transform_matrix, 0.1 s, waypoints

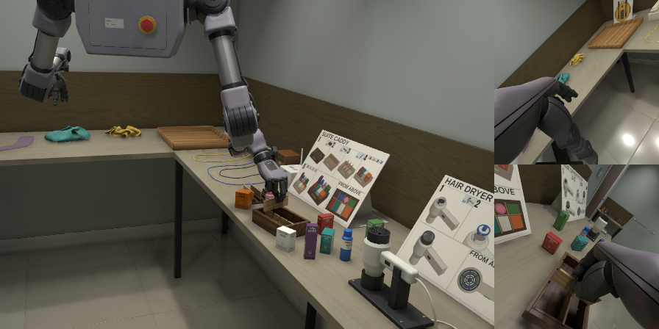R 123 -471 99, -4 -12 -99, -84 -54 10, 0, tips 15 40 123, 21 53 125, 5 53 125, -12 43 56, -28 40 51. L 592 425 327, 0 0 -100, -100 0 0, 96, tips 15 12 123, 26 -105 124, 5 -106 125, -16 -106 122, -40 -102 103. Base. Camera -1449 -273 668, 96 -5 -28, -4 -100 5
right matrix: 0.544 -0.838 -0.038 0.123 -0.835 -0.537 -0.120 -0.471 0.080 0.097 -0.992 0.099; gripper: 0.000; thumb: 0.015 0.040 0.123; index: 0.021 0.053 0.125; middle: 0.005 0.053 0.125; ring: -0.012 0.043 0.056; little: -0.028 0.040 0.051
left matrix: 0.000 -1.000 0.000 0.592 -1.000 0.000 0.000 0.425 0.000 0.000 -1.000 0.327; gripper: 0.096; thumb: 0.015 0.012 0.123; index: 0.026 -0.105 0.124; middle: 0.005 -0.106 0.125; ring: -0.016 -0.106 0.122; little: -0.040 -0.102 0.103
base: 0.000 0.000 0.000

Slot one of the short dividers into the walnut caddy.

right matrix: 0.544 -0.838 -0.039 0.123 -0.835 -0.537 -0.120 -0.471 0.080 0.097 -0.992 0.095; thumb: 0.020 0.071 0.106; index: 0.019 0.034 0.116; middle: 0.005 0.037 0.116; ring: -0.012 0.042 0.056; little: -0.027 0.040 0.051
left matrix: 0.000 -1.000 0.000 0.593 -1.000 0.000 0.000 0.425 0.000 0.000 -1.000 0.327
